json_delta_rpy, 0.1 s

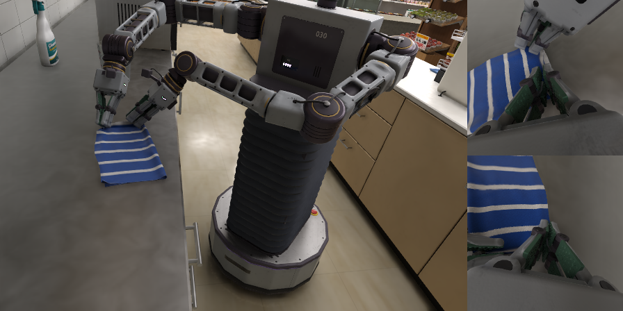R 626 -372 881, 56 33 -76, 51 -86 0, 2. L 548 -323 881, 52 -45 -73, -65 -76 0, 6. Camera 1114 354 1346, -73 -41 -55, -56 82 13

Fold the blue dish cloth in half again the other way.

{"right": {"position": {"x": -0.3, "y": 1.2, "z": 0.0}, "grip": 0.03}, "left": {"position": {"x": 1.6, "y": 0.7, "z": 1.0}}}
